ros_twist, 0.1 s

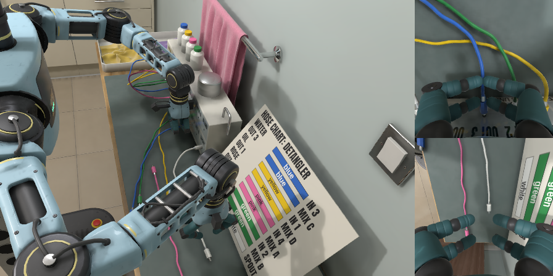R 417 -384 910, 0 0 -100, 100 0 0, 24, tips 19 -20 109, 19 20 109, -19 20 109, -19 -20 109. L 481 57 824, 0 0 -100, 6 100 0, 0, tips 19 5 110, 19 -9 110, -19 -13 109, -19 12 109. Base. Camera 224 -723 1590, 31 65 -69, 93 -34 10

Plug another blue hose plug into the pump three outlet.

right_twist: {linear: {x: 0.000, y: 0.000, z: 0.000}, angular: {x: 0.00, y: 0.00, z: 0.00}}
right_gripper: {position: 0.024}
right_thumb: {thumb_x: 0.000, thumb_y: 0.000, thumb_z: 0.000}
right_index: {index_x: 0.000, index_y: 0.000, index_z: 0.000}
right_middle: {middle_x: 0.000, middle_y: 0.000, middle_z: 0.000}
right_ring: {ring_x: 0.000, ring_y: 0.000, ring_z: 0.000}
left_twist: {linear: {x: 0.009, y: 0.001, z: 0.002}, angular: {x: 0.00, y: 0.00, z: 0.00}}
left_gripper: {position: 0.000}
left_thumb: {thumb_x: 0.000, thumb_y: 0.000, thumb_z: 0.000}
left_index: {index_x: 0.000, index_y: 0.000, index_z: 0.000}
left_middle: {middle_x: 0.000, middle_y: 0.000, middle_z: 0.000}
left_ring: {ring_x: 0.000, ring_y: 0.000, ring_z: 0.000}
cmd_vel: {linear: {x: 0.000, y: 0.000}, angular: {z: 0.00}}
